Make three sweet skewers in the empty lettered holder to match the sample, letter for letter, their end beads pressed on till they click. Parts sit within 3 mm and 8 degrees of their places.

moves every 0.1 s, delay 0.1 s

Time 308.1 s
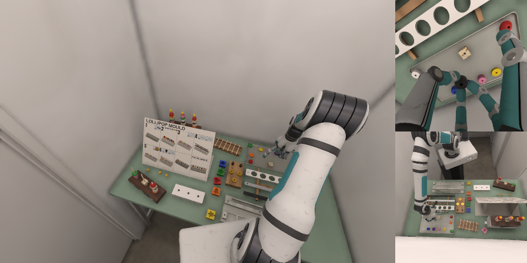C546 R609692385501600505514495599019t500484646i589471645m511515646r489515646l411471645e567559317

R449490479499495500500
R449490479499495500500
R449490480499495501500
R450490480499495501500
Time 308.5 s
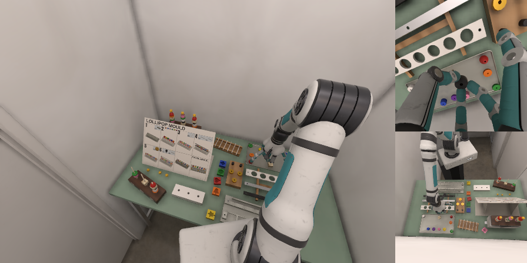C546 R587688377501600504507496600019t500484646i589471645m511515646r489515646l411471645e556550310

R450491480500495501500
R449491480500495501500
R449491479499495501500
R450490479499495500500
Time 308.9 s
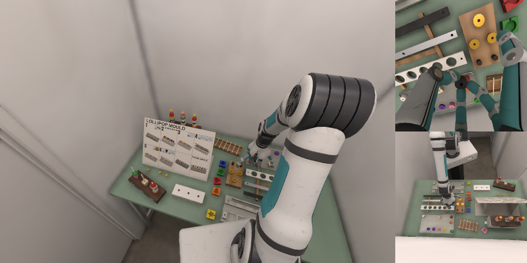C546 R565684369501600504500496600019t500484645i589471645m511515646r489515646l411471645e546543302

R450490479500495501500
R450490480500495501500
R451489480499495501500
R451489480499495501500
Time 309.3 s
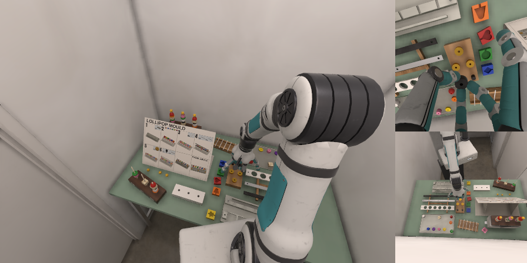C546 R543680360501600503492497600019t500484645i589471645m511515646r489515646l411471645e538539292

R451490479499495501500
R451490479499495501500
R450490481499495501500
R449491483499495501500
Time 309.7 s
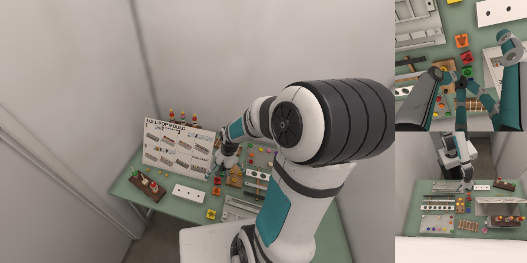C546 R522676352501600502485498599019t500484645i589471645m511515646r489515646l411471645e533536283

R448493486500495501500
R447494489500495501500
R447494492499495501500
R446495494499495501500
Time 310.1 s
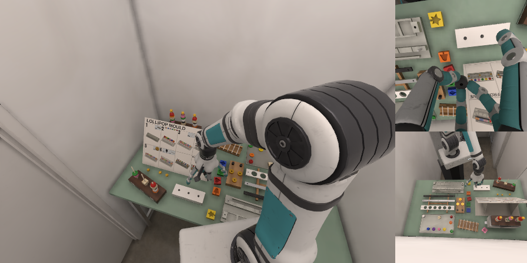C546 R499673346501600503478498597019t500484645i589471645m511515646r489515646l411471645e528536282

R446497498499494501500
R446497501499494501500
R446498504499495502500
R446499505499495502500
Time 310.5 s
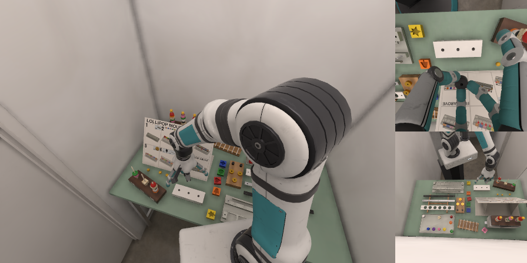C546 R476672345501600501469499595019t500484645i589471645m511515646r489515646l411471645e519539287

R446499506500495501500
R446499507500495501500
R446499507500495501500
R448499507499495501500
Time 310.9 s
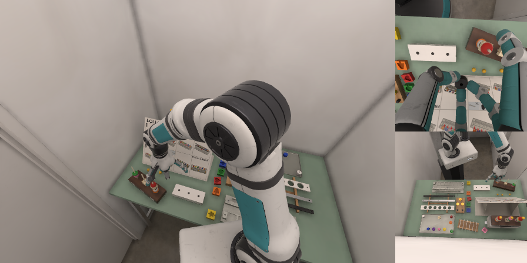C546 R452672348500600501463499593019t500484645i589471645m511515646r489515646l411471645e507545294

R453499505499496501500
R459500504500496501500
R467499503500497501500
R474499503500498501500
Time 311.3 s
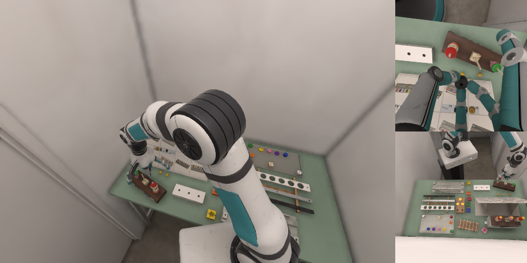C546 R433672351500600500457500590019t500484645i589471645m511515646r489515646l411471645e497552298

R482498501500498501500t500508496m494494496r505492495
R489498500
R496498500
hold
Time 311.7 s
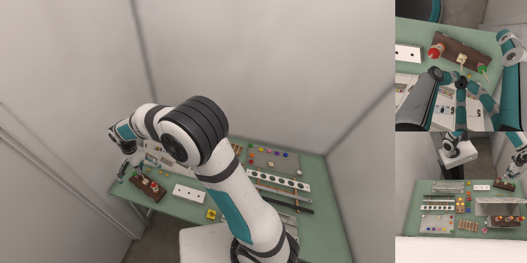C546 R425672352500600500455500589019t500484646i589471645m510515646r489515646l411471645e493554299

hold
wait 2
R502499499
R503499499
hold
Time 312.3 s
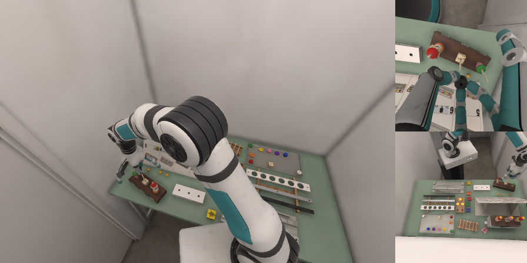C546 R425672352500600500455500589019t500484646i589471645m510514646r489515646l411471645e494554299

Rm496494496r505494496
hold
hold
R502501499
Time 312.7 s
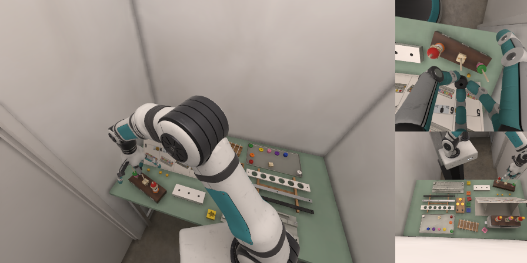C546 R426672352499600500455500589019t500484646i589471645m510514646r489515646l411471645e494554299

R502503499
R501508499
R500511499
R501513499
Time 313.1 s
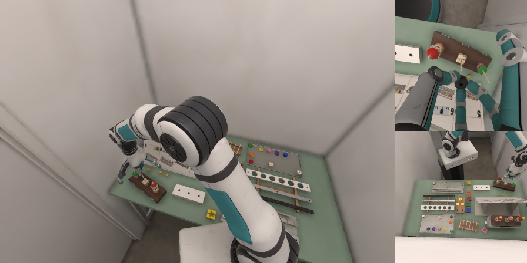C546 R426675352499600500455500589019t500484646i589471645m511514646r489515646l411471645e492555300

R501512499
R501510499
R501508499
R502506499
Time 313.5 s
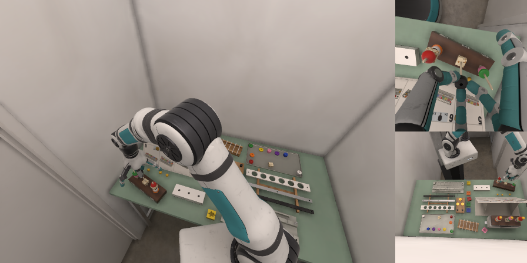C546 R426680352500600500455500589019t500484646i589471645m511514646r489515646l411471645e491557301

R501505499
R501503499
R501501499
hold
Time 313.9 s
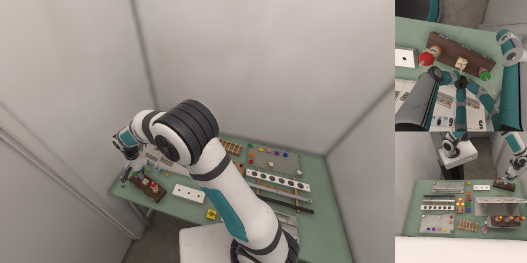C546 R426682352500600500455500589019t500484646i589471645m511514646r489515646l411471645e490558302

hold
R501502499
R501506500
R501511500
